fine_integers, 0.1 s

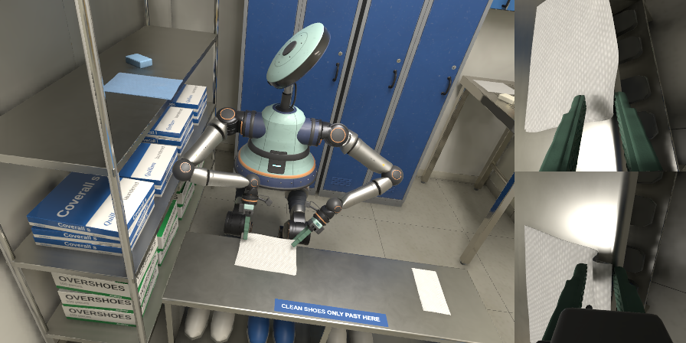R 335 -91 472, 52 1 -85, -85 0 -52, 27. L 335 115 469, 40 -63 -67, -86 0 -51, 30. Camera 1379 -42 1541, -82 -2 -58, -10 99 9
33535,-9150,47204,-19160,19021,-5231,2717,33531,11464,46864,17632,-21507,12293,2982

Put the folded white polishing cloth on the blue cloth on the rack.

32712,-9116,46703,-19150,19014,-5239,1237,33418,11499,47046,17549,-21551,12644,1259
